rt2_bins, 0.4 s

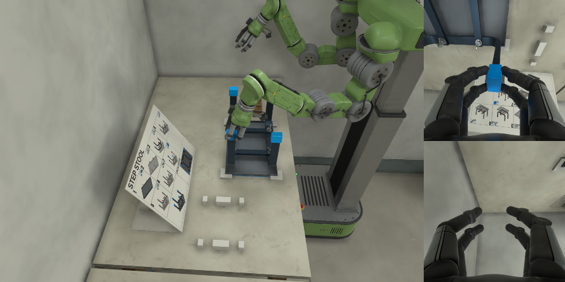R 540 -247 1124, 61 1 -79, -2 100 0, 42, tips 18 -29 147, 18 29 146, -18 29 146, -18 -29 146. L 565 353 1076, 31 -8 -95, 1 100 -8, 18, tips 18 18 145, 18 -17 145, -18 -17 145, -18 17 145. Base. Camera 546 1182 1874, 8 -70 -71, -100 -8 -4

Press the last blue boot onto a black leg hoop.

0 128 128 128 128 128 128 169 128 128 128 128 128 128 128 128 128 128 128 128 129 128 121 128 128 128 248 128 128 128 128 128 128 128 128 128 128 128 128 128 128 128
